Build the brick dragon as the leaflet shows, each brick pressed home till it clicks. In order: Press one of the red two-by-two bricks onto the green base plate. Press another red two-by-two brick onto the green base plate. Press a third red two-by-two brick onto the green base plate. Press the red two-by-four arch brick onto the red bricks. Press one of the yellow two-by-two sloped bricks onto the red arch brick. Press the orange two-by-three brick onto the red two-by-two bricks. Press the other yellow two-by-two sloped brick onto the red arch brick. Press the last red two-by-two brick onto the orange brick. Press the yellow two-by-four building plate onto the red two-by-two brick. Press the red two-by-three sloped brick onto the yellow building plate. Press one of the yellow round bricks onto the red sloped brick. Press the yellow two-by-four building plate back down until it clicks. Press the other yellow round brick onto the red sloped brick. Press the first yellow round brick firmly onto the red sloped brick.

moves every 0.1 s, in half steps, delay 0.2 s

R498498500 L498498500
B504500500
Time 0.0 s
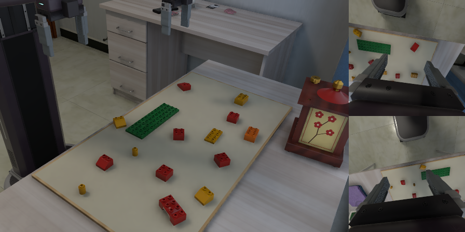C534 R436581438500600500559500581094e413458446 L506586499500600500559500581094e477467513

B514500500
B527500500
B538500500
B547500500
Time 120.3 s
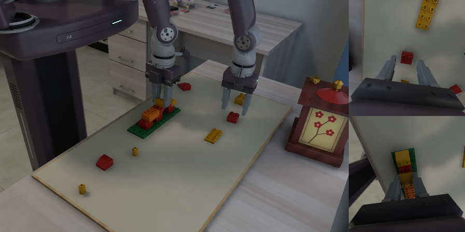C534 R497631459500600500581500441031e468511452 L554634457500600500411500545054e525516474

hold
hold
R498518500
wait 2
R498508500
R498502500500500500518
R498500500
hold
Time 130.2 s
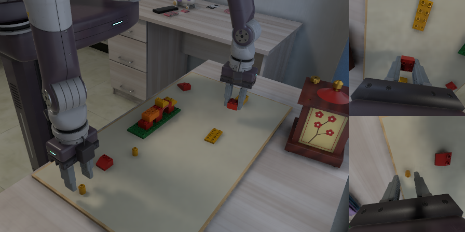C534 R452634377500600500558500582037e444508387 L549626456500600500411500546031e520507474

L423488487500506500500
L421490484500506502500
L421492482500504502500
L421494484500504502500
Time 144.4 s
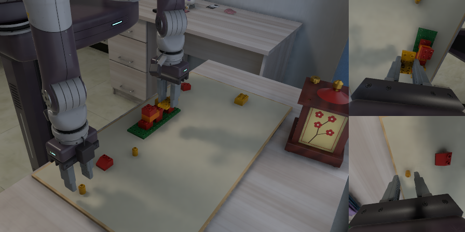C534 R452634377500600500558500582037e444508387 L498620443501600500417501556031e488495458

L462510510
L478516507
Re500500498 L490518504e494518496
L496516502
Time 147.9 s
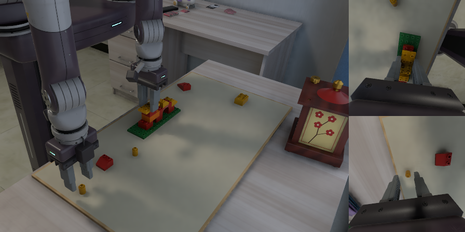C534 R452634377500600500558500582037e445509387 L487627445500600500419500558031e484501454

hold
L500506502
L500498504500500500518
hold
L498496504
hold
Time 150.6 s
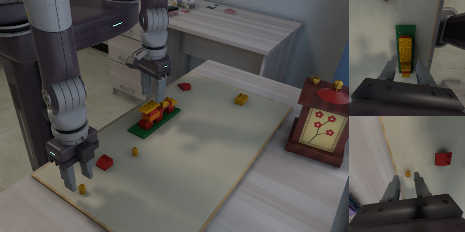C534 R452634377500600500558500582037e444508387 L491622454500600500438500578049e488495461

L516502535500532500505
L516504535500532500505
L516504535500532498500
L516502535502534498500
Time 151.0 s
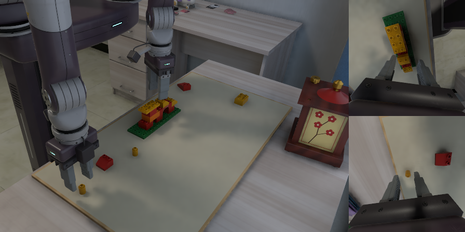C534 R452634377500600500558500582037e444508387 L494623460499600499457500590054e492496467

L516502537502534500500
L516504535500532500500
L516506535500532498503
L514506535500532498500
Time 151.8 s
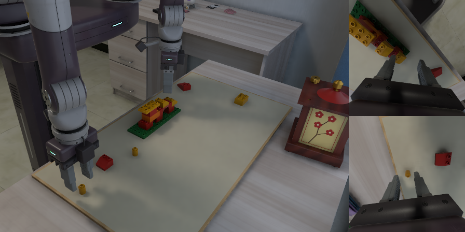C534 R452634377500600500558500582037e444508387 L502626476499600499507501600057e497500482

L516502535500532500500
L516502537502532500500
L514502537502532498500
L514500535500532498500
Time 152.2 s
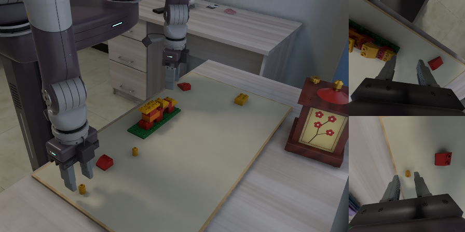C534 R452634377500600500558500582037e444508387 L506627483499600499532501595053e500501489

L514502537500532498500
L516504537502532498500
L516504537502532500500
L516506537502534500500
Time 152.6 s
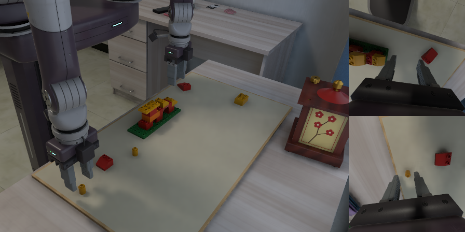C534 R452634377500600500558500582037e444508387 L509628491500600499555501583053e501502496

L516508535500534498500
L515506533500530498500
L513504533502528500500
L513504529502526500500
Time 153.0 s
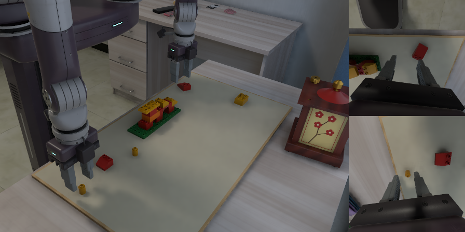C534 R452634377500600500558500582037e444508387 L513630499500600499575501566053e505503502

L511504525502522500500
L509506520500518498500
L505510518500514498500
L502512510
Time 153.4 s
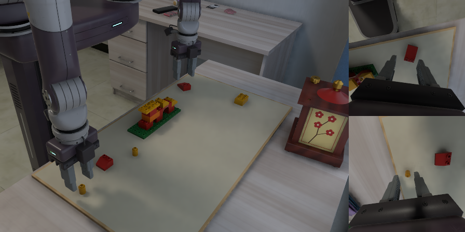C534 R452634377500600500558500582037e444508387 L516631505499600500586501551053e507505507

L500512504502502500500
L500508500
hold
hold
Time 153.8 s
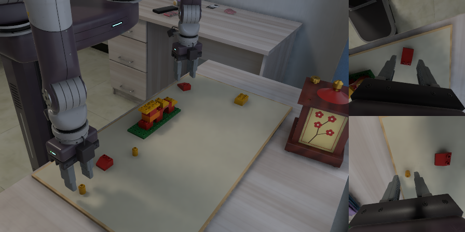C534 R452634377500600500558500582037e444508387 L517634506500600500589500546053e508508507

hold
hold
hold
L498498500
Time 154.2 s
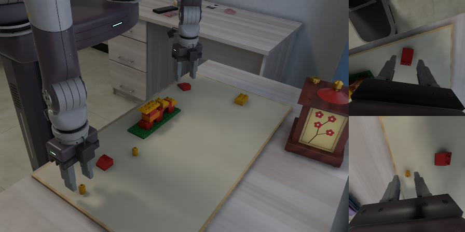C534 R452634377500600500558500582037e444508387 L517634506500600501589500547053e508508507

hold
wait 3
L500504500
L498508500
L498508502
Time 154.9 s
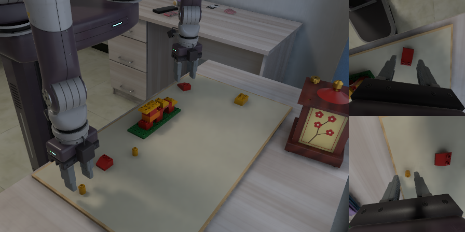C534 R452634377500600500558500582037e444508387 L517634506500600500589500547053e508508507

L498508502
L496510502
L498510502
L498510502
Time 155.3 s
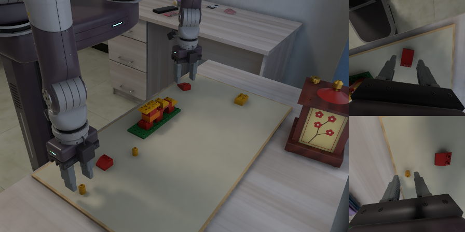C534 R452634377500600500558500582037e444508387 L516637506500600500589500547053e508510507

L500510500
L498510500
L498508502
L500508502
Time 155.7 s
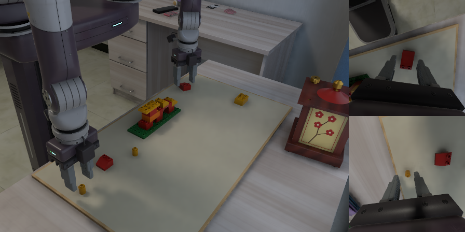C534 R452634377500600500558500582037e444508387 L516639506500600501589500547053e508513507

L500510500
L498510500
L500506500
L498502500
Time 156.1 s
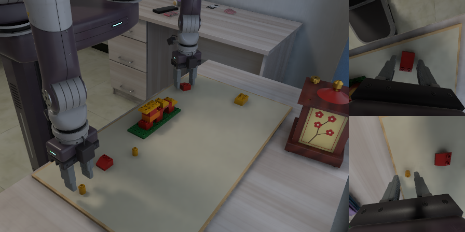C534 R452634377500600500558500582037e444508387 L516642506500600501589500547053e508515507

hold
hold
L500500502500500500460
L500500502500500500460
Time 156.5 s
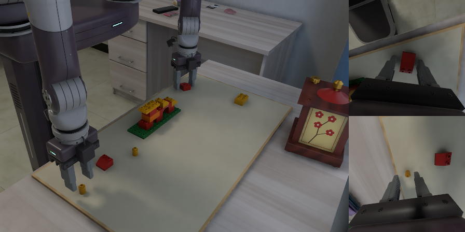C534 R452634377500600500558500582037e444508387 L516642506500600500589500547053e508516507

L498498500498500500460
L498498500498500500490
L498498502500500500490
L500498502500500500490
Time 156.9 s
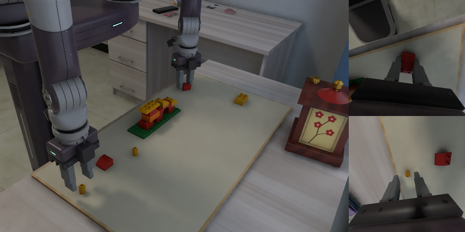C534 R452634377500600500558500582037e444508387 L516643506500600500588500547031e508516507

hold
hold
hold
hold
L498488500
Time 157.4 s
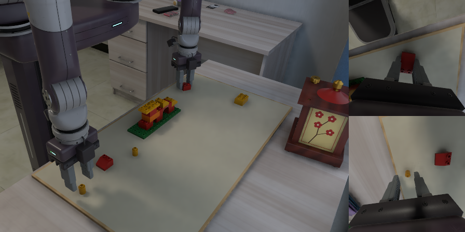C534 R452634377500600500558500582037e444508387 L516642506500600500588501547031e508516507

L500478500
L500466498
L500456496500498500500
L501454486500486500500
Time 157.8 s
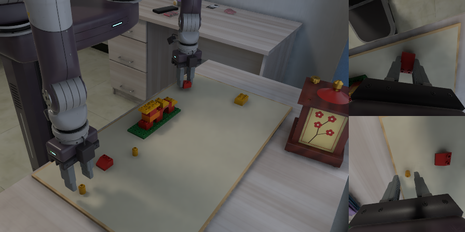C534 R452634377500600500558500582037e444508387 L517638506500600500588500547031e508511507

L501458476500476500500
L505468470500470500500
L506478466500468502500
L506484464500466502500
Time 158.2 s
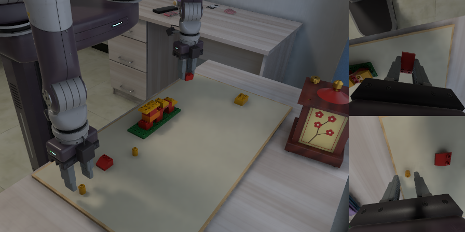C534 R452634377500600500558500582037e444508387 L518629501501600500580499560031e508502503

L504484462498466500500
L506482462498466500500
L506482464498468500500
L506482466498468500500
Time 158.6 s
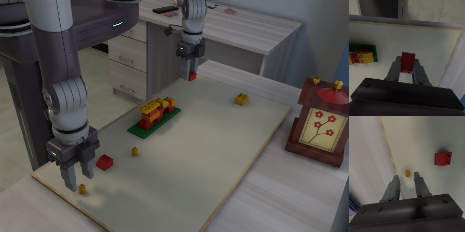C534 R452634377500600500558500582037e444508387 L519625493500600501561499579031e510499496

L506480466500466500500
L500482466500466500500
L492488466498468500500
L481490467498468500500
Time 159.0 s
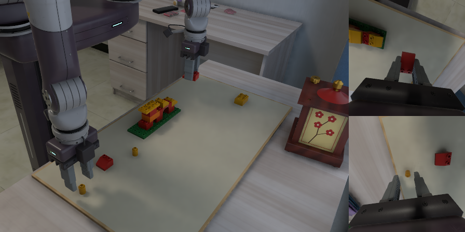C534 R452634377500600500558500582037e444508387 L520621485500600501539499592031e511495489

L473492467498466500500
L469494467498466500500
L467496467500468500500
L468498465500468502500
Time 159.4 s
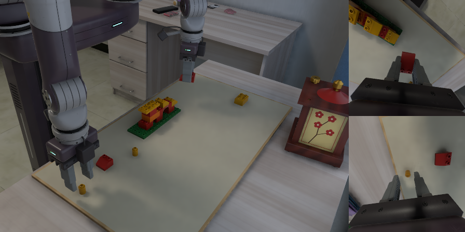C534 R452634377500600500558500582037e444508387 L514619476500600501511499599031e507493482

L468498465498468502500
L467498467498466500500
L467496469498466500500
L467496469498468500500
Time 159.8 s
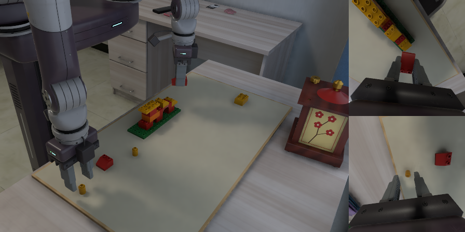C534 R452634377500600500558500582037e444508387 L509619469500600501488499599031e501492475

L467498469498468500500
L467498469498466500500
Re500500502 L467498469500466500500e484498461
L469498469500468500500
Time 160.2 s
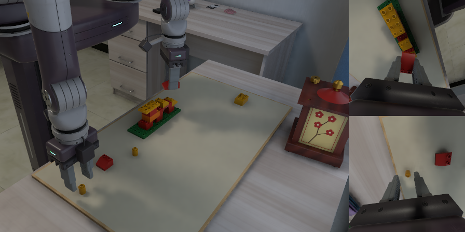C534 R452634377500600500558500582037e444508387 L501618460500600500460500592031e495491470

L469496467500468500500
L467496467500466500500
L467494467498468500500
L472494465498470500500
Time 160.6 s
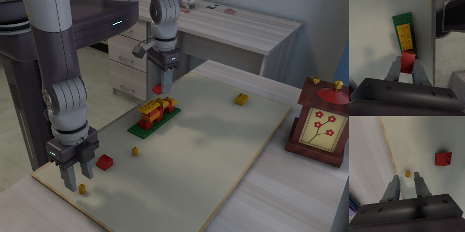C534 R452634377500600500558500582037e444508387 L495617453500600501440499580031e489491463

L474494465500470500500
L475496471500474500500
L477502477500478500500
L485518485498484500500
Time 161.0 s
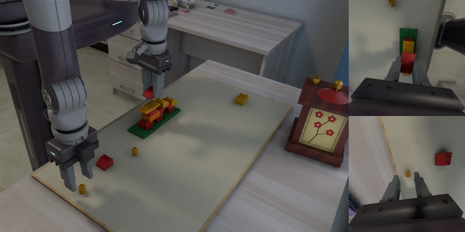C534 R452634377500600500558500582037e444508387 L489616446500600500424500565031e483490459

L490528494498492500500
L496524500
L500516502
L500510504
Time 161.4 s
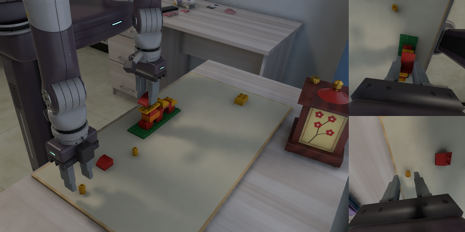C534 R452634377500600500558500582037e444508387 L486621444500600500419500559031e482495455

L500504504
hold
L500500502
hold
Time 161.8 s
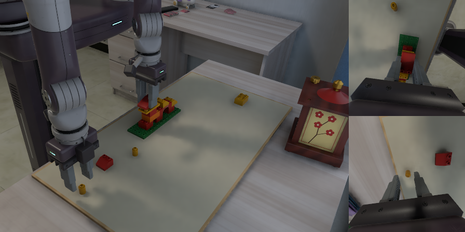C534 R452634377500600500558500582037e444508387 L486623444500600500419500559031e483496454

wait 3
L502500502500498500500
hold
L500502504
hold
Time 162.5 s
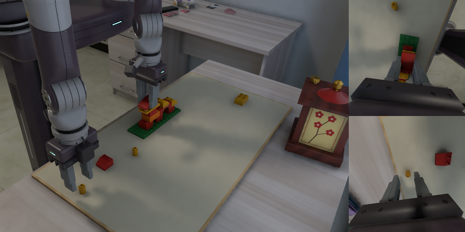C534 R452634377500600500558500582037e444508387 L487623444500600500418500558031e483497454

L500502502
L500502502
L500502504
hold
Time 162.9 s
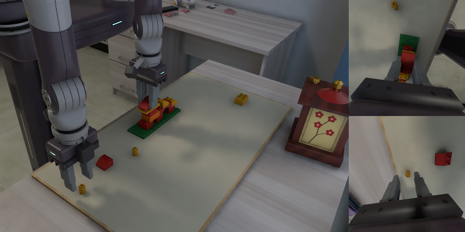C534 R452634377500600500558500582037e444508387 L487624444500600500418500558031e483497454

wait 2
L500502502
L500508502
L500512502
L500514502
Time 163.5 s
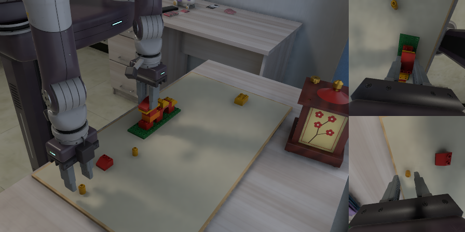C534 R452634377500600500558500582037e444508387 L487624444500600500418500558031e483498454

L500514502
L500514502
hold
L500516502
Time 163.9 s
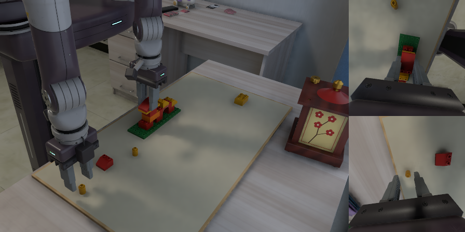C534 R452634377500600500558500582037e444509387 L487625444500600500418500558031e483499453

hold
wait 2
L500518502
hold
L500516502
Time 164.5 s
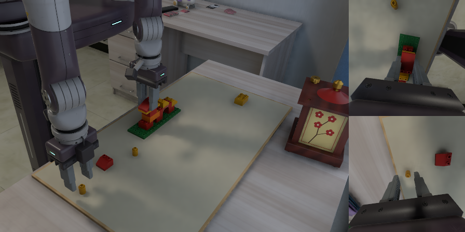C534 R452634377500600500558500582037e444509387 L487625444500600500418500558031e483499454

hold
hold
L500508502
L500502502500500500518
L500500502
